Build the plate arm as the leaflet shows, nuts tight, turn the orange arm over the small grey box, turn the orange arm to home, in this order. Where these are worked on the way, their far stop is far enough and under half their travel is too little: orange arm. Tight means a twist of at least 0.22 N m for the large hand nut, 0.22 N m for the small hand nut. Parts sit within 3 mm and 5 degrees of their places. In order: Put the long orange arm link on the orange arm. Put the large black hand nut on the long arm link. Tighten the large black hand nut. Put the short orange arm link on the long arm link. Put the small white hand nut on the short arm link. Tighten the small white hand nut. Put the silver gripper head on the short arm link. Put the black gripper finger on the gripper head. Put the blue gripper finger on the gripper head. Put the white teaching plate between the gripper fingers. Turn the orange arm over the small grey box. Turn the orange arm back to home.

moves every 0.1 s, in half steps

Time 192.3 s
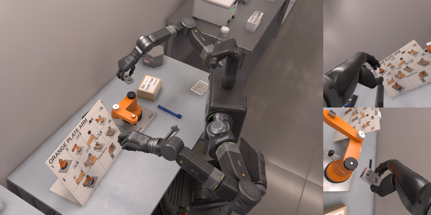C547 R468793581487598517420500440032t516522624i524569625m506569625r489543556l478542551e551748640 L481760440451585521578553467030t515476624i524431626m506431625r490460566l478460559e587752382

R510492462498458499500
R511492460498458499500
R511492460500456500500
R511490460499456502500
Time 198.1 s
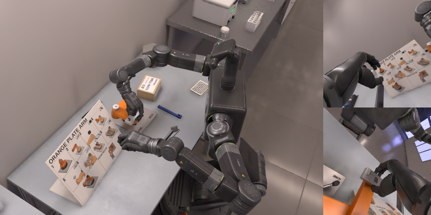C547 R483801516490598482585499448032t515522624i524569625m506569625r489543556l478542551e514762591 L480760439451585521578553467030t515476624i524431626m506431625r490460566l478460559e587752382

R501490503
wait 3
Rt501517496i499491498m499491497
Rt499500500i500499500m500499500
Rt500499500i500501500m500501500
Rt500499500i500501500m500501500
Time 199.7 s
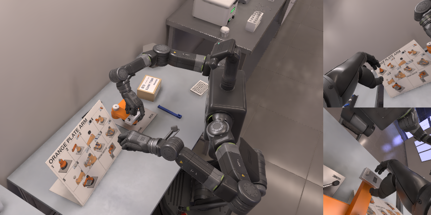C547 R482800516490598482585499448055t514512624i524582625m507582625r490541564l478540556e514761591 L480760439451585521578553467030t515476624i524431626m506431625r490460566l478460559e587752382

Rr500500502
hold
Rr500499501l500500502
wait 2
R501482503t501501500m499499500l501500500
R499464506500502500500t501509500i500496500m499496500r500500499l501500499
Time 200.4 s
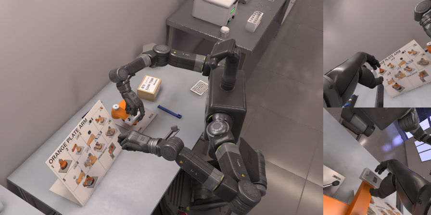C547 R483800516490598482585499448055t515512624i524582625m507582625r490540566l478539560e514761591 L480760439451585521578553467030t515476624i524431626m506431625r490460566l478460559e587752382

R491444516500508500500t500503500i500498500m500498500r500501500l501500500e504466505
R479438529500516500500t500506500i500497500m500497500
R466446545501526498500t501517497i499491499m500491498r500500498l500500498
R459464553501536498500t500503500i500498500m500498500r500499500l500499500
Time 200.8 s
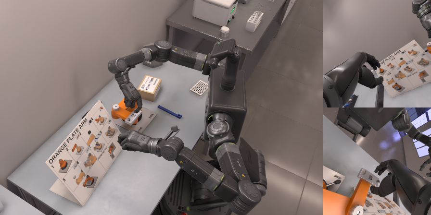C547 R479788520488598483580499440038t515523624i523576625m506576625r490540565l479539559e515755593 L480760439451585521578553467030t515476624i524431626m506431625r490460566l478460559e587752382

R457482556504542497500t500494501r500500501l500500501
R458492554503544499500m500504501
R461500549501544498500e512492536
R462504547501544498500
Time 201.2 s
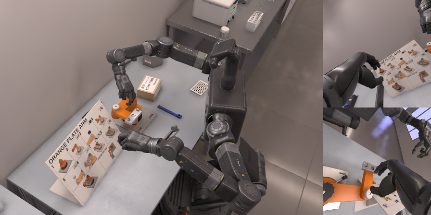C547 R471786530486598488563499422044t515518625i524577625m506577625r490540566l479539560e518754601 L480760440451585521578553466030t515476624i524431626m506431625r490460566l478460559e587752382

R464504544501542498500
R467506543501542498500
R468508540501544498500
R468510540501544498500
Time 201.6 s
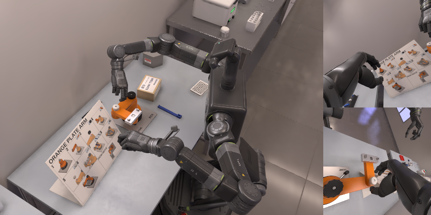C547 R464788538485599492538499408045t515517625i524577625m506577625r490540566l479539560e521754607 L480760439451585521578553467030t515476624i524431626m506431625r490460566l478460559e587752382

R469510538501542498500
R471508539501542498500e513492526
R472508537501544498500
R472506537501544498500
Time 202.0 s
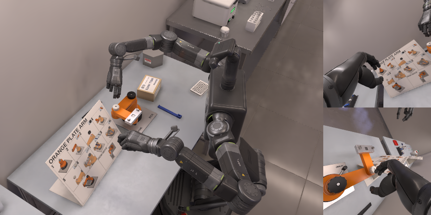C547 R458790545486599498510499400045t515517625i524577625m506577625r490540566l479539560e523753612 L480760439451585521578553467030t515476624i524431626m506431625r490460566l478460559e587752382

R473510535499542497500
R471508534499542497500
R471508534499542497500
R471508534499544497500e513490517
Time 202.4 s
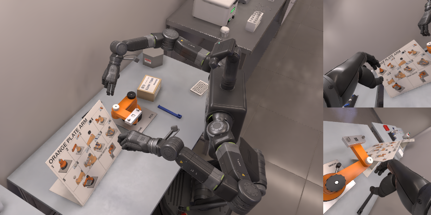C547 R453792552488599502481499402045t515517625i524577625m506577625r490540566l479539560e525753616 L480760439451585521578553467030t515476624i524431626m506431625r490460566l478460559e587752382

R473508535499542497500e511486513
R473508535499542497500
R473506535498542499500
R473508535500544500500
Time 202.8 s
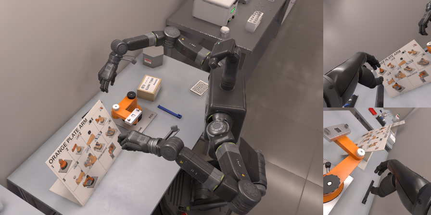C547 R446794559491599504451499413045t515517625i524577625m506577625r490540566l479539560e527751618 L480760439451585521578553467030t515476624i524431626m506431625r490460566l478460559e587752382

R474510534498544499500
R474510534499542497500
R473514535499542497500
R473514535498542499500e501486498
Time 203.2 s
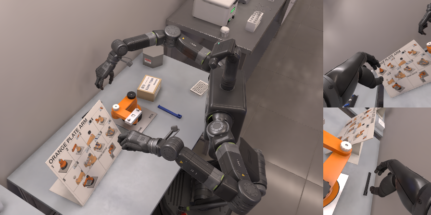C547 R441796566494600506428500431045t515517625i524577625m506577625r490540566l479539560e528749618 L480760439451585521578553467030t515476624i524431626m506431625r490460566l478460559e587752382

R474518534498544499500e500484496
R475518532498544499500
R475524532498544499500
R476526530498542499500
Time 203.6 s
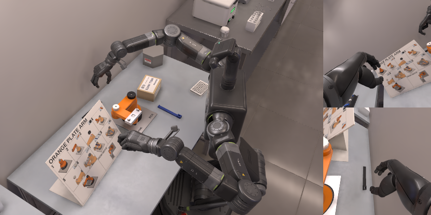C547 R436800572497600506411500454045t515517625i524577625m506577625r490540566l479539560e528747617 L480760439451585521578553467030t515476624i524431626m506431625r490460566l478460559e587752382

R476528530497542501500
R479530529497542501500
R482536529497544501500e488500484
R482540524498544499500e486498476
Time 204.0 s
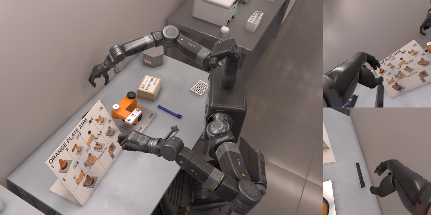C547 R432806577499600505403500477045t515517625i524577625m506577625r490540566l479539560e526748615 L480760439451585521578553467030t515476624i524431626m506431625r490460566l478460559e587752382

R483542522498544499500
R484544521497544501500
R488550521497544501500
R490556517497542501500
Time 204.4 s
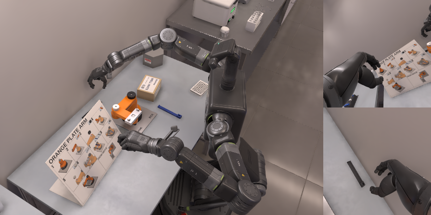C547 R429815581500600503401500510045t515517625i524577625m506577625r490540566l479539560e523749610 L480760439451585521578553467030t515476624i524431626m506431625r490460566l478460559e587752382

R493560512497542501500
R495564509497542501500e478526462
R499570506497542501500
R500574504497540501500
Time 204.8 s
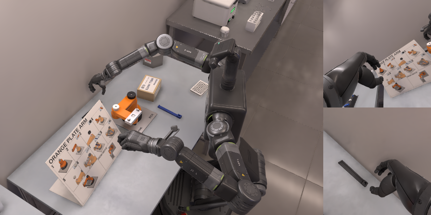C547 R427828583501600501407500537045t515517625i524577625m506577625r490540566l479539560e519754604 L480760439451585521578553467030t515476624i524431626m506431625r490460566l478460559e587752382

R501572503499532502500e485556473
R502560501499522502500
R502536501
R502512501
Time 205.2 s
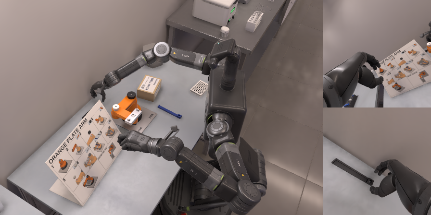C547 R427840583500600500415500552045t515517625i524577625m506577625r490540566l479539560e517763600 L480761439451585521578553467030t515476624i524431626m506431625r490460566l478460559e587752382

hold
hold
R502520501t500507500i500495500m500495500
R503540502
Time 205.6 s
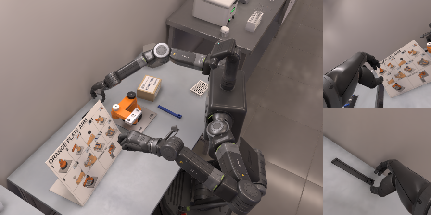C547 R427843583500600500415500552039t515520625i524574625m506575625r490540566l479539560e517764599 L480760439451585521578553467030t515476624i524431626m506431625r490460566l478460559e587752382

R503548502t500506500i500495500m500495500
R501536503t500505500i500496500m500495500
R499520502t500504500i500496500m500495500
R503508499t500505500i500496500m500495500
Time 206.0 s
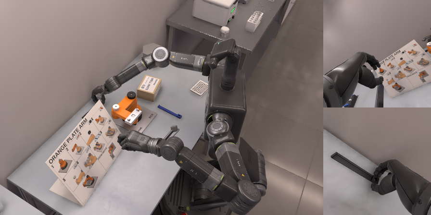C547 R427849583500600500415500552027t515527625i524569625m506568625r490540566l479539560e516770598 L480760439451585521578553467030t515476624i524431626m506431625r490460566l478460559e587752382

R502498501t500505500i500496500m500495500e501508503
Rt499505500i500496500m500495500e503510504
Rt499505500i500496500m500495500
Rt500505500i500495500m500495500
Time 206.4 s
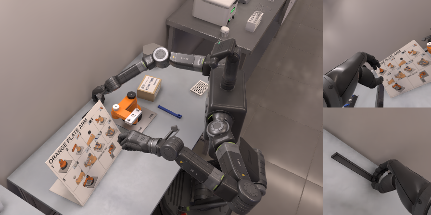C547 R427849583500600500415500552018t515531625i524564625m506563626r490540566l479539560e517771598 L480760439451585521578553467030t515476624i524431626m506431625r490460566l478460559e587752382

Rt500500499i500495500m500500499
Rt501508497i500498499m500496498
Rt502522492i499493497m500491496r500500497l500500498
Rt504533487i498487495m499485494l501500497
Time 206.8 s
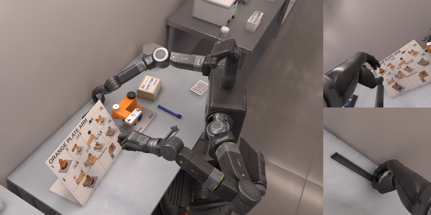C547 R427849583500600500415500552015t515532624i524563625m506563625r490540565l478539559e517771598 L480760439451585521578553467030t515476624i524431626m506431625r490460566l478460559e587752382

Rt504534485i497484494m499484492r500500497
Rt504532485m499483492r500500497l501501497
Rr500500497
Rr500500497l500500498
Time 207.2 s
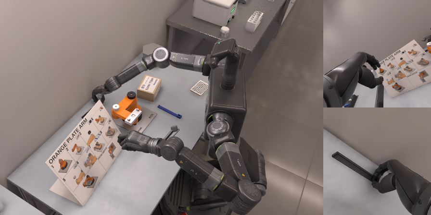C547 R427849583500600500415500552014t516534624i523563625m506563625r490540561l479540555e517771598 L480760439451585521578553467030t515476624i524431626m506431625r490460566l478460559e587752382

Rr500500497l500500498
R502488501
R502470501t503531486r500501497l500501498
R501442503500498500500
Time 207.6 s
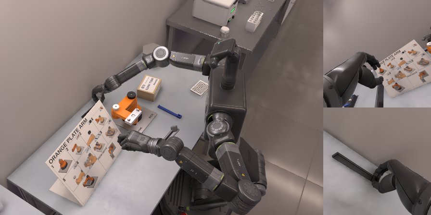C547 R427846583500600500415500552014t515534624i523563625m506563625r490541558l478541553e517770599 L480760439451585521578553467030t515476624i524431626m506431625r490460566l478460559e587752382

R501416503500494500500
R502392501500486500500r500501499l500501498
R503378499500478500500e515430534
R502374501498472499500e522432535
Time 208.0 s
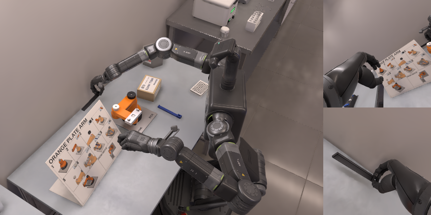C547 R427826583500600500410500543014t515534624i523563625m506563625r490542556l478542551e519759605 L480761439451585521578553467030t515476624i524431626m506431625r490460566l478460559e587752382

R501372503498468499500r499502499e522436531
R503372504500466500500
R502372501500464500500
R503372499500460500500
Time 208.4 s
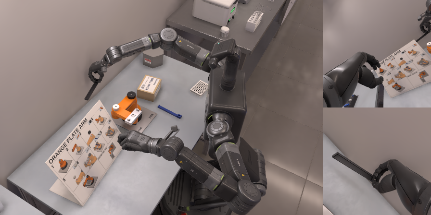C547 R427801583500600500402500521014t515534624i523563625m506563625r490543556l478542550e523748610 L480760439451585521578553467030t515476624i524431626m506431625r490460566l478460559e587752382

R505374496498458499500
R512380486500458500500e514460503
R522386473500456500500e512460500
R535404451500456500500e513464501
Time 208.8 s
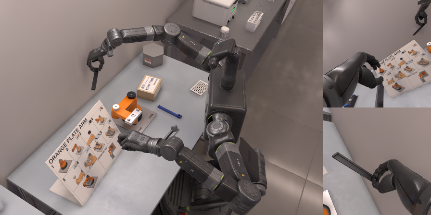C547 R430779579500600500400500492014t515534624i523563625m506563625r490543556l478542550e526741611 L480760439451585521578553467030t515476624i524431626m506431625r490460566l478460559e587752382

R549430433498456499500e513472505
R558462418498458499500
R563486412500458500500
R565506408500458500500
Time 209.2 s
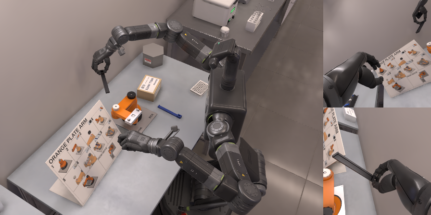C547 R441772563500600501406500465014t515534624i523563625m506563625r490543556l478542550e528737613 L480760439451585521578553467030t515476624i524431626m506431625r490460566l478460559e587752382

R566518407500456500500
R566526404498456499500
R568530400498456499500e492510493
R568530400498460499500
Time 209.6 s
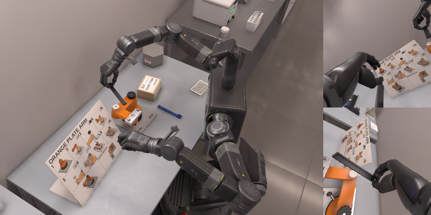C547 R451777546500600500419500442014t515534624i523563625m506563625r490543556l478542550e528739613 L480760439451585521578553467030t515476624i524431626m506431625r490460566l478460559e587752382

R569530401498460499500
R569530401498464499500
R568530403498466499500
R567530402498470499500e478510462
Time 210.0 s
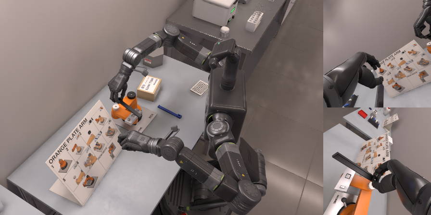C547 R466783524500600500437500422014t515534624i523563625m506563625r490543556l478542550e524742609 L480760439451585521578553467030t515476624i524431626m506431625r490460566l478460559e587752382

R565534406498472499500t502531486e480506461
R559536416500478500500
R547536437500486500500
R530526459
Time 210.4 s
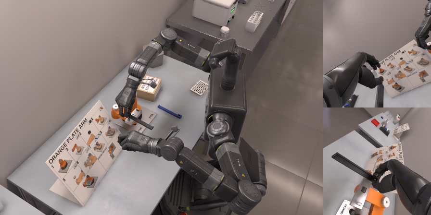C547 R476790510500600500448500415014t515534624i523563625m506563625r490543556l478542550e521743602 L480760439451585521578553467030t515476624i524431626m506431625r490460566l478460559e587752382

R514512483498498499500
hold
R501498503
hold
R501500503
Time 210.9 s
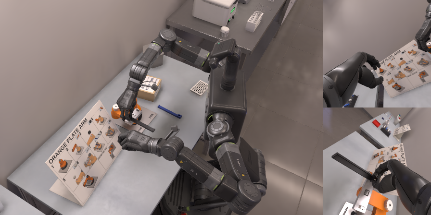C547 R477791507500600500449500414014t515534624i523563625m506563625r490543556l478542550e520744600 L480760440451585521578553466030t515476624i524431626m506431625r490460566l478460559e587752382

R500506504495498502500
R501512507490498501500
R501512507
R502508505496498500500
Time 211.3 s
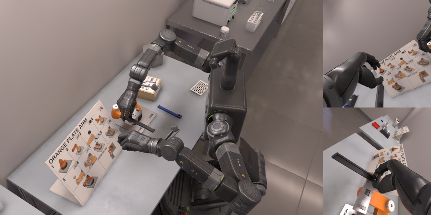C547 R477793507500600496449496414014t515534624i523563625m506563625r490543556l478542550e520746603 L480760439451585521578553467030t515476624i524431626m506431625r490460566l478460559e587752382

R502506501
R502506501
hold
hold
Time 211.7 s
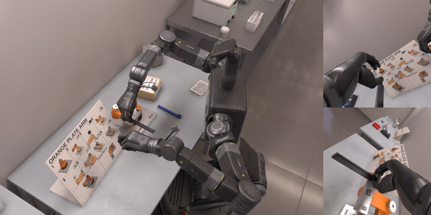C547 R477795507500600495450496413014t515534624i523563625m506563625r490543556l478542550e520747603 L480760439451585521578553467030t515476624i524431626m506431625r490460566l478460559e587752382

hold
R499504502500502500500
R500508500500504500500
R500510500
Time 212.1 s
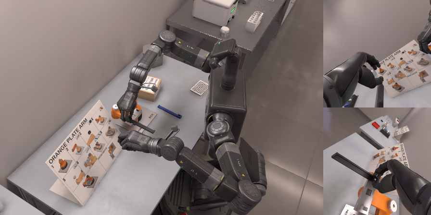C547 R477796507500600495449496414014t515534624i523563625m506563625r490543556l478542550e520747603 L481760439451585521578553467030t515476624i524431626m506431625r490460566l478460559e587752382

R500508500500502500500
R500506500
hold
hold
R499508502
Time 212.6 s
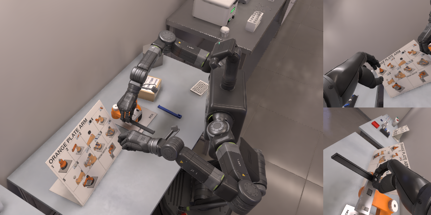C547 R477797507500600495448496415014t515534624i523563625m506563625r490543556l478542550e520748603 L481760440451585521578553467030t515476624i524431626m506431625r490460566l478460559e587752382

R499514502
R499518502
R500522500
R499524502
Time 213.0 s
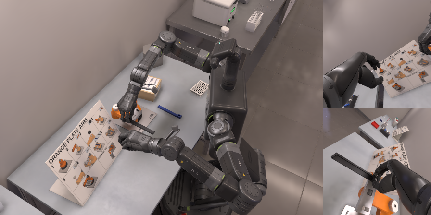C547 R477797507499600495448495415014t515534624i523562625m506562625r490543556l478542550e520748603 L481760440451585521578553467030t515476624i524431626m506431625r490460566l478460559e587752382

R499526502
Rt505532485m499484493
hold
R501518503
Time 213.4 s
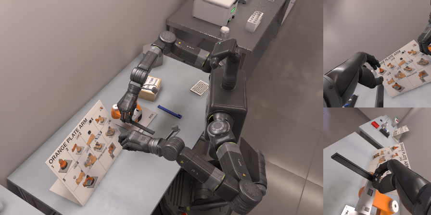C547 R477797507499600495448495415014t515534624i523562625m506563625r490543556l478542550e520748603 L481760439451585521578553467030t515476624i524431626m506431625r490460566l478460559e587752382

R501510503
R507502504501496498500e502492501
R511498504501494498500e504490505
R511494504e503494504
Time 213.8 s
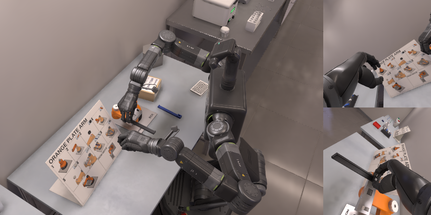C547 R478797507500600496450496413014t515534624i523563625m506563625r490543556l478542550e520747603 L480760439451585521578553467030t515476624i524431626m506431625r490460566l478460559e587752382

R507492504
hold
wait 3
Rt502517494i499492497m500491496
R501494503t501500500i500499500m500499500
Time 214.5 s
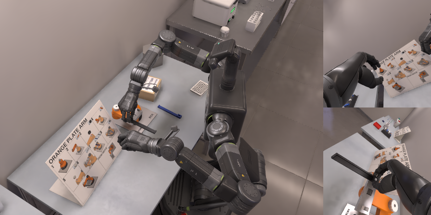C547 R479797507500600496450496413014t515534624i523563625m506563625r490543556l478542550e520747603 L480760439451585521578553467030t515476624i524431626m506431625r490460566l478460559e587752382

Rt500499500i500501500m500501500
Rt500499500i500501500m500501500
Rt500499500i500502500m500502500
Rt500498500i500502500m500502500
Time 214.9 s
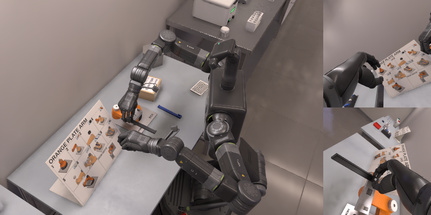C547 R479796507500600496450496413019t515531624i523566625m507566626r490543556l478542550e520747603 L480760439451585521578553467030t515476624i524431626m506431625r490460566l478460559e587752382

Rt500490500i500508500m500508500r500498504l500498503
Rm500507500r500499503l500499503
Ri500504500m500504500r500498507l501498506
Rr500500504l501499503
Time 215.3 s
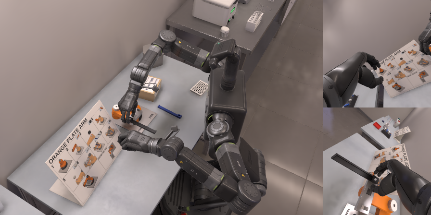C547 R479796508500600496450496413035t515523624i523573625m507573626r490542559l478541553e520747603 L480760439451585521578553467030t515476624i524431626m506431625r490460566l478460559e587752382

Rr500500504
Rr500500502l500500502
Rr500500502
R501496503
Rr500499501l501500502
